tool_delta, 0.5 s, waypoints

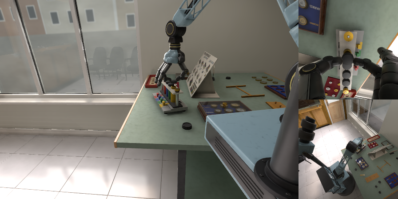R 128 270 941, -4 100 -1, -98 -4 -19, 28, tips 0 -28 158, 30 94 176, 0 23 160, -30 95 176. Base. Camera 441, -2 38 93, 100 5 0

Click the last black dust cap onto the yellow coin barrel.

R502500508500499500486t500507497i500500500m500489495r500501500 B500500500
